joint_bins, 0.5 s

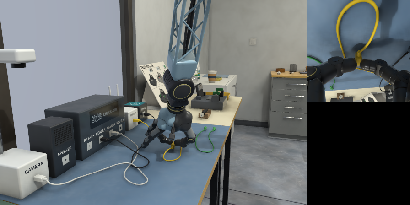R joints -15 62 -32 114 -18 4 25, 635 -249 28, 7 -48 -87, 99 -9 14, 5, tips 0 -16 158, 30 102 173, 0 12 160, -30 102 173. Torso joints 605. Camera 603 678 382, 11 -97 -21, -99 -11 -1

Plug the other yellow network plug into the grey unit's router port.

128 126 128 129 128 129 127 0 128 128 128 128 131 126 128 128 128 128 132 126 128
